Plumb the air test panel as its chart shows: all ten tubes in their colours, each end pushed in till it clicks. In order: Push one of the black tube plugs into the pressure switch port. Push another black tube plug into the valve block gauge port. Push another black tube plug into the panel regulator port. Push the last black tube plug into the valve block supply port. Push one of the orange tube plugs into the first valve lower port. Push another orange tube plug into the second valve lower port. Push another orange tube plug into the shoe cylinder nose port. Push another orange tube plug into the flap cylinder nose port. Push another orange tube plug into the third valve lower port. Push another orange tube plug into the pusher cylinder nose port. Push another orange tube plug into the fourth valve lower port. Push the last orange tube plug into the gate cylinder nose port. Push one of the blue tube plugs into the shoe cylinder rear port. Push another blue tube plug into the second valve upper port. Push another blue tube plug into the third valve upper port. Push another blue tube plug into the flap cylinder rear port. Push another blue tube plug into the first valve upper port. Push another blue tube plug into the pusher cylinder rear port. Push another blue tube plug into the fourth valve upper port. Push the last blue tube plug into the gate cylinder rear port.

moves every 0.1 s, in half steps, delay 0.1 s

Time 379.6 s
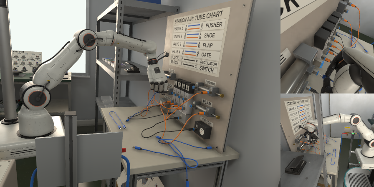C514 R540573557513593535531530410000t524553655i526578657m509564589r486561579l469560572e432497503

hold
R501500497
R506500498
R507500497
R506498498
R504496500
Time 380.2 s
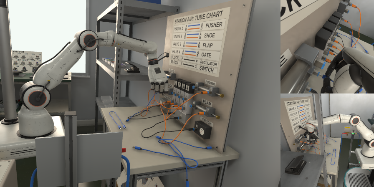C514 R541573557513593535531530410000t524553655i526578657m509564589r486561579l469560572e433498503

hold
R502498499
hold
Rt500510495i502489494
Rt500512494i502488493
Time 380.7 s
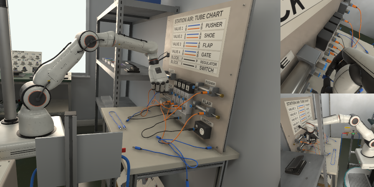C514 R542573557513593535531530410000t524553655i526578657m509564589r486561579l469560572e434499504

Rt501514493i503486492
Rt501513494i503487493m500500499r500501499
R503498501t500510495i502489494
R506498504t500512494i500488493
R508498505t501514493i501486491m500500501
